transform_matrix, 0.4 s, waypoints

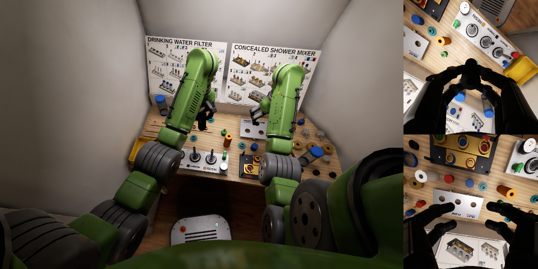R 508 -340 217, 0 0 -100, 4 100 0, 53, tips 19 -34 134, 18 34 133, -18 34 133, -18 -35 134. L 528 -60 274, 0 0 -100, -34 94 0, 12, tips 19 14 146, 18 -14 146, -18 -15 146, -18 14 145. Base. Camera 103 -8 842, 51 -6 -86, -12 -99 0
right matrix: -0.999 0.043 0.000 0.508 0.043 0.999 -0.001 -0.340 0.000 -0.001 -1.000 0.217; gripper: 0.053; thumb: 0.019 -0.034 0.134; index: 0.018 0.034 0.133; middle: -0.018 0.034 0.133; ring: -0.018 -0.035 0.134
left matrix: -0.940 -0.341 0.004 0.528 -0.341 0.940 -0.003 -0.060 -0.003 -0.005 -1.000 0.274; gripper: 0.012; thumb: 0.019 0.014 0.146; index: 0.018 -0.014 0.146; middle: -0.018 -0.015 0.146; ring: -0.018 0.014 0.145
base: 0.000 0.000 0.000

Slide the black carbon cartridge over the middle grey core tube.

right matrix: -0.999 0.043 0.001 0.507 0.043 0.999 -0.001 -0.341 -0.001 -0.001 -1.000 0.217; ring: -0.018 -0.034 0.134
left matrix: -0.940 -0.341 0.005 0.527 -0.341 0.940 -0.003 -0.060 -0.004 -0.005 -1.000 0.275; gripper: 0.001; thumb: 0.019 0.005 0.143; index: 0.019 -0.002 0.142; middle: -0.017 -0.003 0.142; ring: -0.017 0.003 0.141
base: -0.081 0.000 0.081
